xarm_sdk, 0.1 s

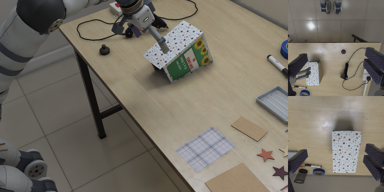R 552 -178 184, 36 2 -93, -4 100 0, 120. L 339 59 388, 0 0 -100, 0 100 0, 120. Camera 131 -944 760, 32 67 -67, 86 -51 -10
right.set_servo_cartesian([551.9, -178.1, 183.5, 179.9, 21.2, -177.6])
right.set_gripper_position(850)
left.set_servo_cartesian([338.8, 58.6, 387.7, -180.0, 0.0, -180.0])
left.set_gripper_position(850)

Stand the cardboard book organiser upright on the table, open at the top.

right.set_servo_cartesian([555.0, -174.0, 177.2, 180.1, 24.8, -177.6])
left.set_servo_cartesian([338.8, 58.6, 387.2, -180.0, 0.1, -180.0])
